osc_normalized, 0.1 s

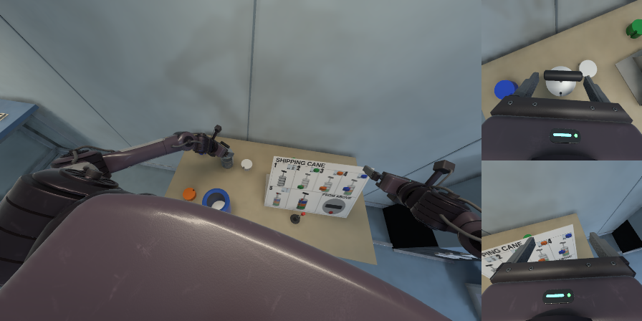R 513 -338 375, 77 0 -64, 0 -100 0, 110. L 535 285 162, 55 -19 -81, -33 -95 0, 90. Base. Camera 117 25 861, 47 19 -86, 37 -93 0

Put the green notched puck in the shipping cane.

[0.000, 0.000, 0.000, 0.000, 0.000, 0.000, -1.00, -0.021, 0.004, 0.009, 0.000, 0.000, 0.000, -0.64, 0.000, 0.000, 0.000]
